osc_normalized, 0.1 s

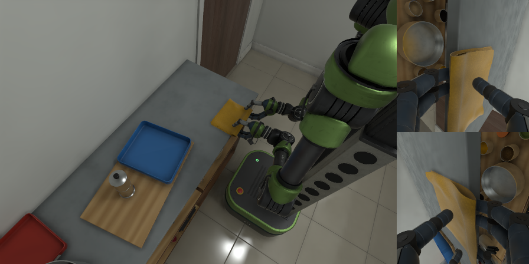R 321 -71 22, 76 27 -59, -61 0 -79, 27, tips 0 -22 145, 12 22 146, -12 22 147. L 323 58 20, 79 1 -61, 61 0 79, 26, tips 0 22 145, 12 -21 146, -12 -21 147. Base. Camera 184 694 978, 26 -45 -85, -84 -55 4

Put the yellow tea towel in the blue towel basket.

[-0.006, -0.001, -0.010, 0.000, 0.000, 0.000, 0.71, 0.000, 0.013, 0.000, 0.000, 0.000, 0.000, 0.000, 0.000, 0.000, -0.006, -0.001, -0.005, 0.000, 0.000, 0.000, 0.70, 0.000, -0.013, 0.000, 0.000, 0.014, 0.000, 0.000, 0.014, 0.000, 0.000, 0.000, 0.000]
